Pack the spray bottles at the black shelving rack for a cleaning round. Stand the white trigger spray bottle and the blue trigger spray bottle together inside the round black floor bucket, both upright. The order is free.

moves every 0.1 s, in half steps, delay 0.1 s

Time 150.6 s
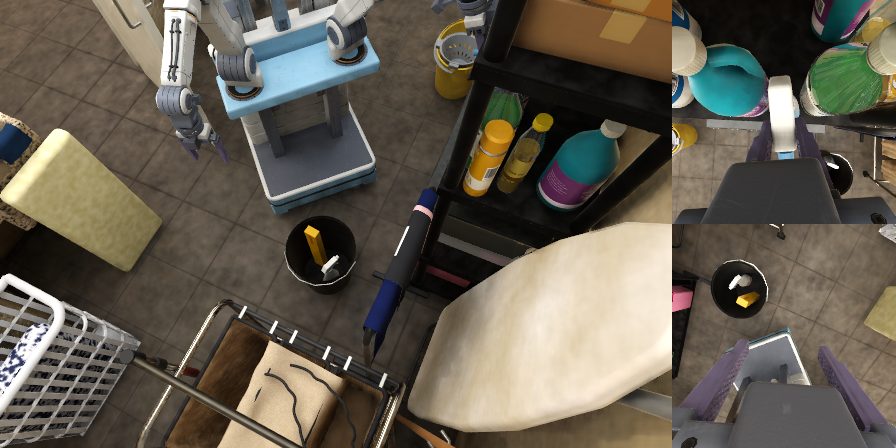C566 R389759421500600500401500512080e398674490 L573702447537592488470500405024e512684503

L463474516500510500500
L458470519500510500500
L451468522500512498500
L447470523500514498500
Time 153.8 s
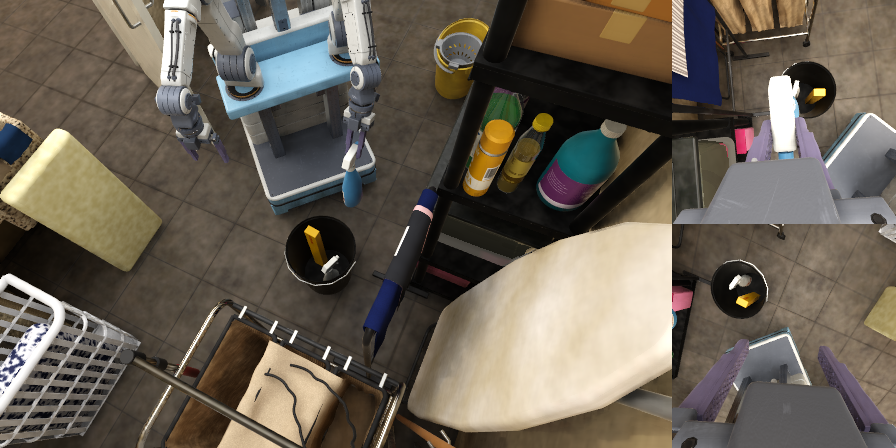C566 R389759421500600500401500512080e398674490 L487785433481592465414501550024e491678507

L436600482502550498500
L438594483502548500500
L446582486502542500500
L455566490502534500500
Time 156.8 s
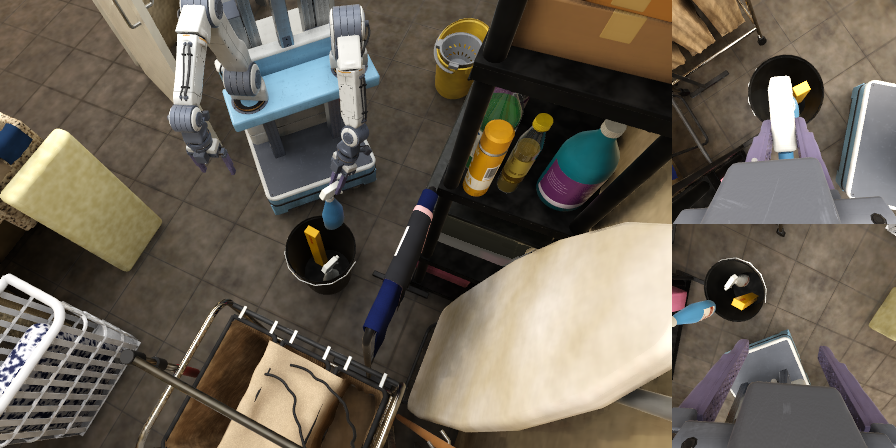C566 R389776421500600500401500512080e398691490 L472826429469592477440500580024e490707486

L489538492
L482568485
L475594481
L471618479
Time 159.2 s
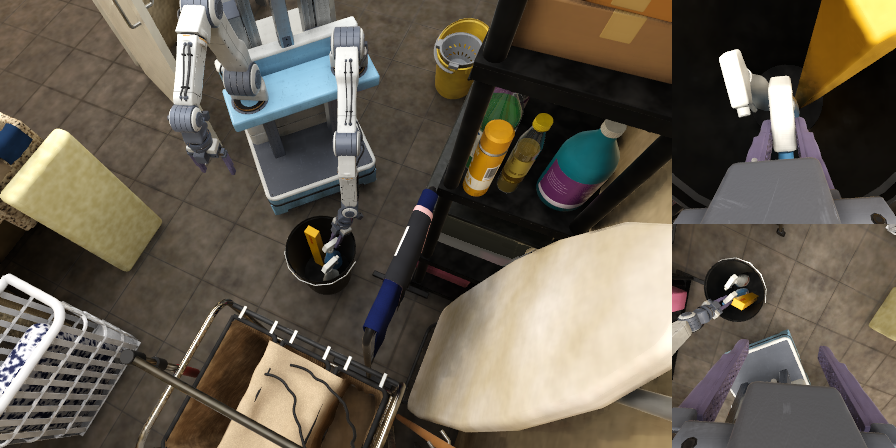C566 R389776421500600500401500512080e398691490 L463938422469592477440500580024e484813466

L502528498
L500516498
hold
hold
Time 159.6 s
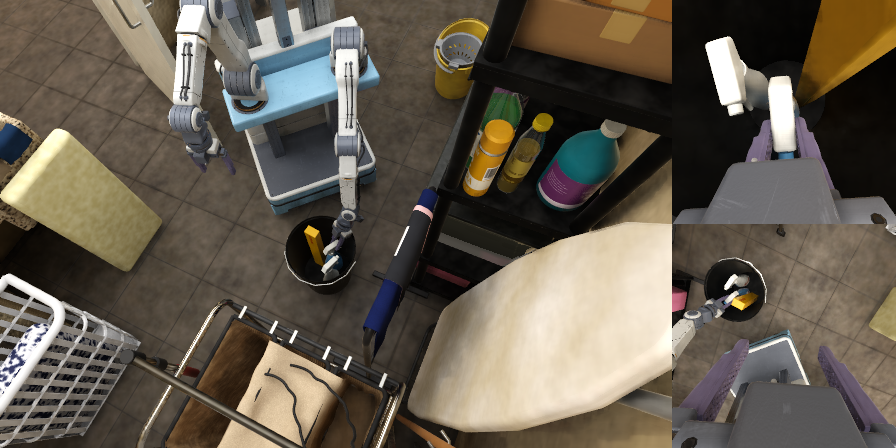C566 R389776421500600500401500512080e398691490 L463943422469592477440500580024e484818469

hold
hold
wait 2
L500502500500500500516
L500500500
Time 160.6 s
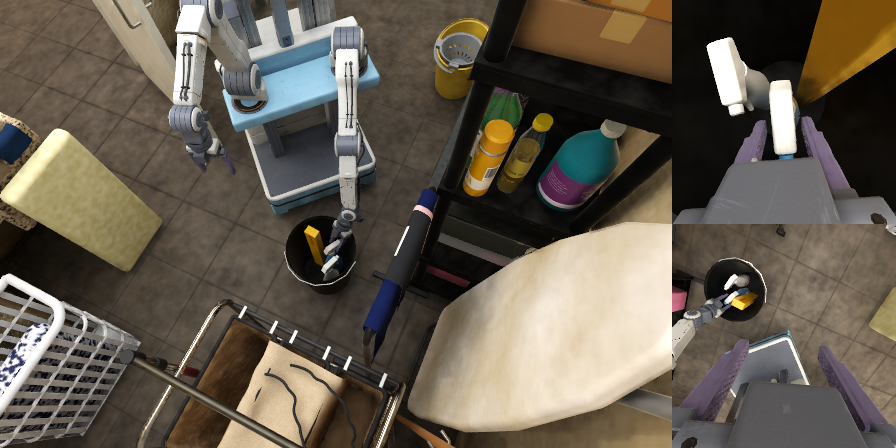C566 R389776421500600500401500512080e398691490 L463940422469592476440500580040e484815467

L502422502
L502404502
L500386502
L500374502
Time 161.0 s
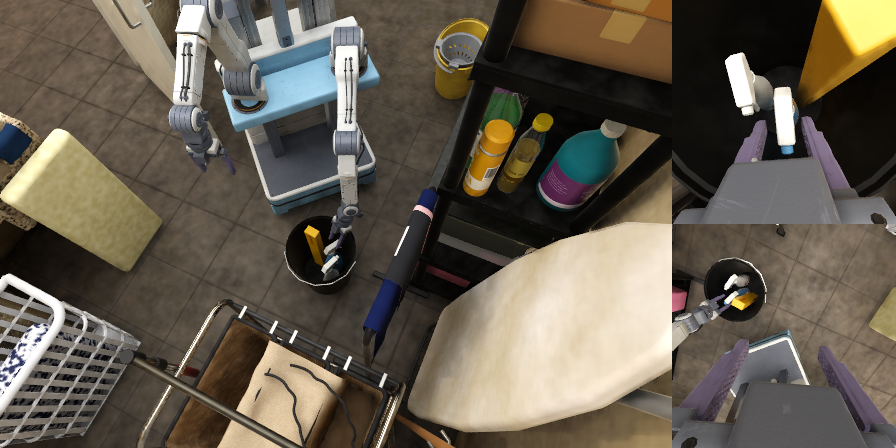C566 R389776421500600500401500512080e398691490 L464927422469592476440500580040e484798460

L500366502
L499364504
L499368504
L499378504
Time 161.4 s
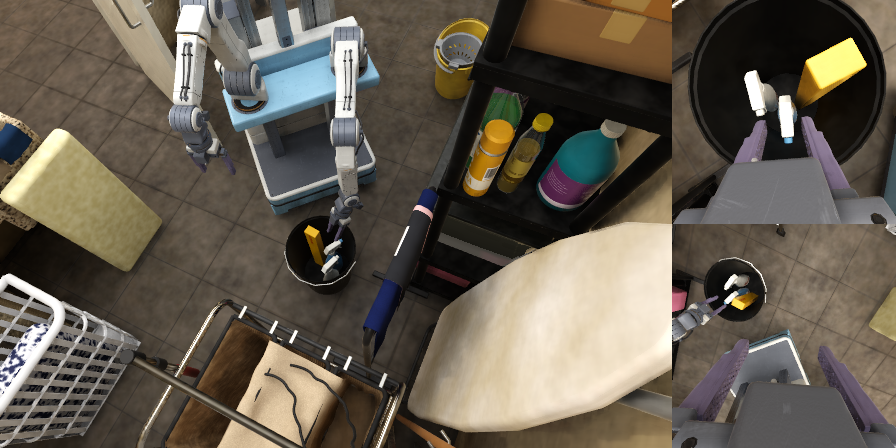C566 R389776421500600500401500512080e398691490 L464906422469592476440501580040e484776455

L500398502
L500422502
L500452502
hold
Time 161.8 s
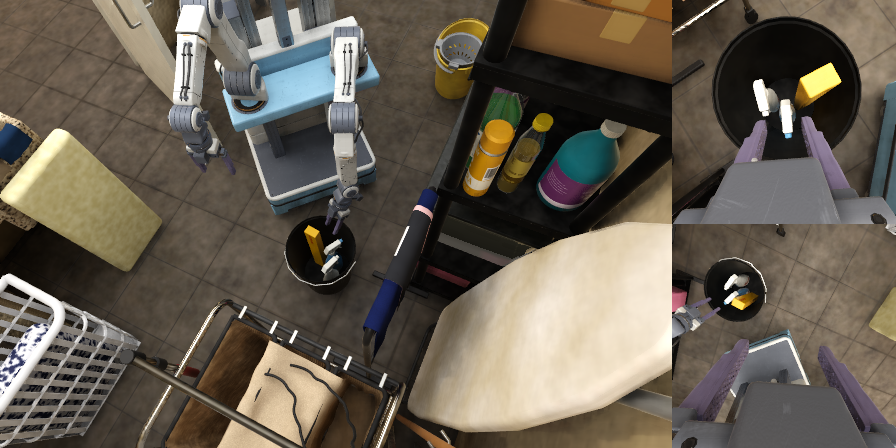C566 R389776421500600500401500512080e398691490 L464892423469592476440500580040e484762456

hold
L500498500
hold
hold
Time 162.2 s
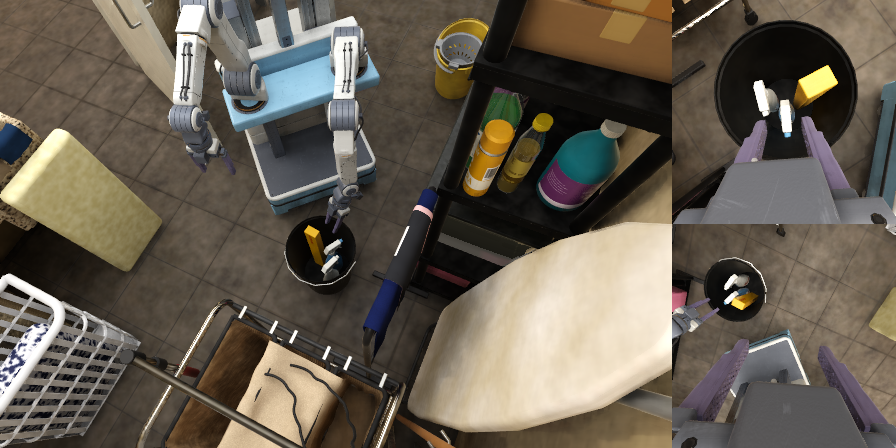C566 R389776421500600500401500512080e398691490 L464891423469592477440500580040e484761456

hold
hold
hold
L500502500
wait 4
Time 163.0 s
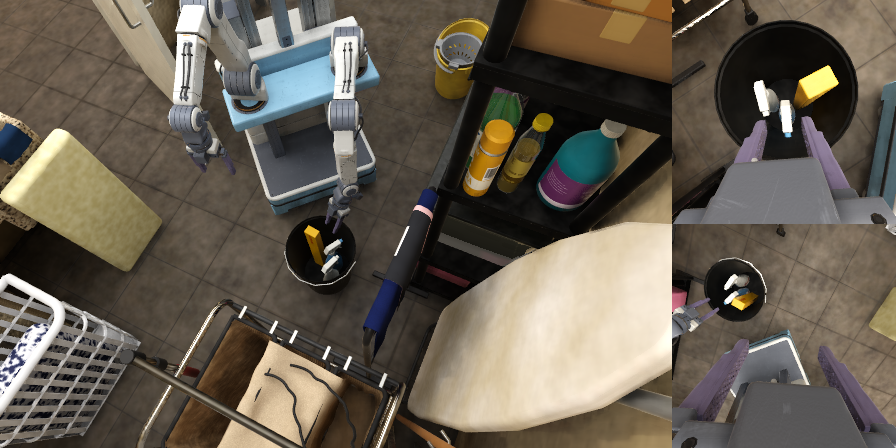C566 R389776421500600500401500512080e398691490 L464891422469592477440500580040e484761456

hold
hold
hold
hold
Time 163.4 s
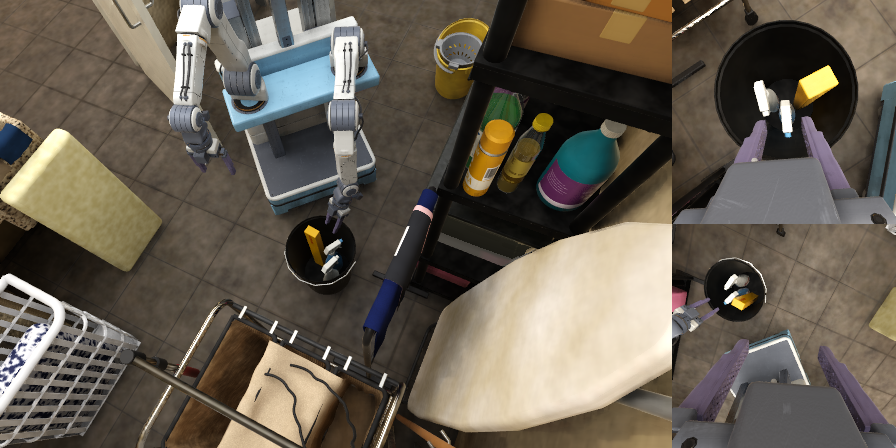C566 R389776421500600500401500512080e398691490 L464891423469592477440500580040e484761456

hold
hold
hold
hold
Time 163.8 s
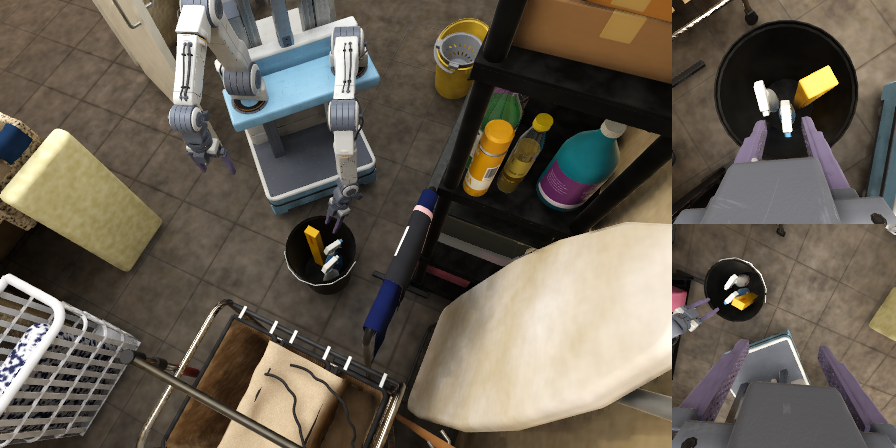C566 R389776421500600500401500512080e398691490 L464891423469592477440500580040e484761456

done
